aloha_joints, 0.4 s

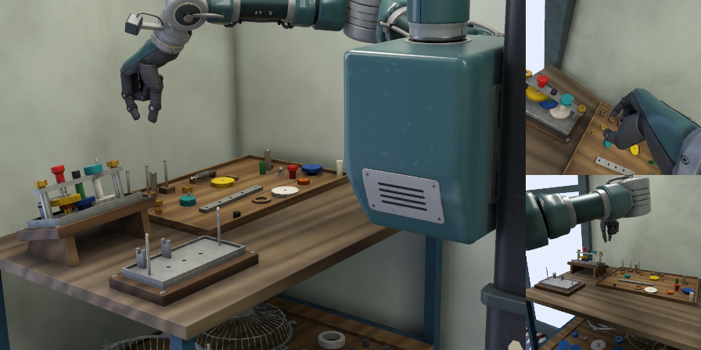R joints 103 32 -94 84 -109 72 -124, 671 -75 207, -1 0 -100, 100 0 -1, 14, tips 15 26 124, 15 67 125, 6 44 74, -10 40 66, -21 39 60. Torso joints 629. Camera -471 956 518, 62 -74 -27, -77 -64 -3
[1.805, 0.552, -1.643, 1.457, -1.896, 1.256, -2.172, 0.15, 0.015, 0.026, 0.124, 0.015, 0.067, 0.125, 0.006, 0.044, 0.074, -0.010, 0.040, 0.066, -0.021, 0.039, 0.060, 0.629]

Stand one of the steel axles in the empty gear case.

[1.715, 0.447, -1.643, 1.117, -1.878, 1.123, -2.384, 0.15, 0.015, 0.026, 0.124, 0.015, 0.068, 0.125, 0.007, 0.043, 0.074, -0.010, 0.040, 0.066, -0.020, 0.039, 0.059, 0.629]
